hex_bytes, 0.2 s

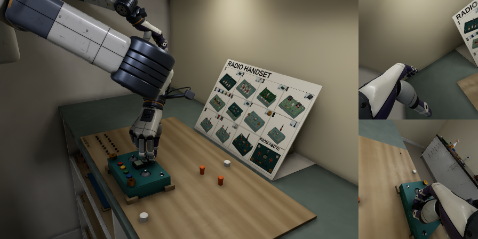R -81 439 753, 0 100 0, -32 0 -95, 11, tips 15 32 124, 24 59 125, 5 57 125, -10 43 56, -22 42 51. L -108 241 1271, 0 100 0, -82 0 -57, 96, tips 15 12 123, 21 -106 124, 4 -106 125, -13 -106 122, -28 -104 102. Base. Camera 509, 0 39 92, 100 0 0

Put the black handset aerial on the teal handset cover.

8007FA804800801863FFF800800800800800800800800800800800800800800800800800800800800800000800800800800800800800800800800800800800800800800800800
